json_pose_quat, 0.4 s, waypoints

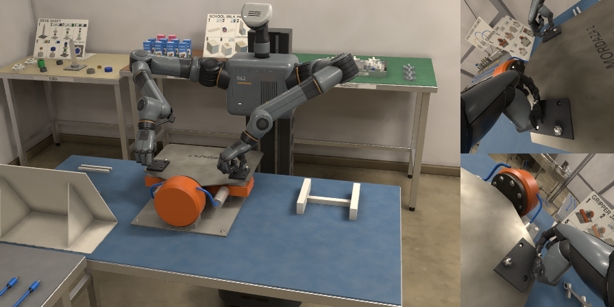R 577 -300 118, -2 -1 -100, 99 14 -2, 1, tips 16 32 107, 25 55 109, 6 44 65, -13 41 58. L 574 12 120, 1 0 -100, -50 86 -1, 1, tips 16 -33 107, 25 -56 109, 6 -44 63, -13 -42 57. Base. Camera 2228 513 990, -87 -27 -41, -28 96 -3
{"right": {"position": [0.577, -0.300, 0.118], "rotation": [0.004, -0.657, -0.754, 0.008], "gripper": 0.001, "thumb": [0.016, 0.032, 0.107], "index": [0.025, 0.055, 0.109], "middle": [0.006, 0.044, 0.065], "ring": [-0.013, 0.041, 0.058]}, "left": {"position": [0.574, 0.012, 0.120], "rotation": [0.006, -0.260, 0.966, -0.002], "gripper": 0.001, "thumb": [0.016, -0.033, 0.107], "index": [0.025, -0.056, 0.109], "middle": [0.006, -0.044, 0.063], "ring": [-0.013, -0.042, 0.057]}, "base": [0.000, 0.000, 0.000]}

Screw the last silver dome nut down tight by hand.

{"right": {"position": [0.576, -0.303, 0.118], "rotation": [0.000, -0.832, -0.555, 0.008], "gripper": 0.000, "thumb": [0.019, 0.041, 0.103], "index": [0.024, 0.047, 0.103], "middle": [0.006, 0.045, 0.063], "ring": [-0.013, 0.042, 0.057]}, "left": {"position": [0.574, 0.010, 0.119], "rotation": [0.002, 0.030, 1.000, 0.001], "gripper": 0.000, "thumb": [0.019, -0.042, 0.104], "index": [0.024, -0.048, 0.104], "middle": [0.006, -0.045, 0.063]}}
